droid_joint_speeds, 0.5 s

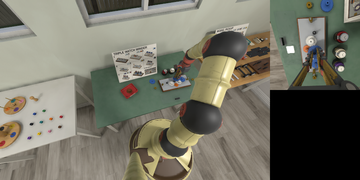R joints 27 20 33 85 1 42 54, 559 -268 102, 0 0 -100, 99 14 0, 13. Torso joints 254. Base. Camera 42 182 887, 47 -4 -88, -9 -100 0

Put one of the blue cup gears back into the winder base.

[0.00, 0.02, 0.01, -0.01, 0.00, -0.02, 0.00, 0.93, 0.000, 0.000, 0.000, 0.000]
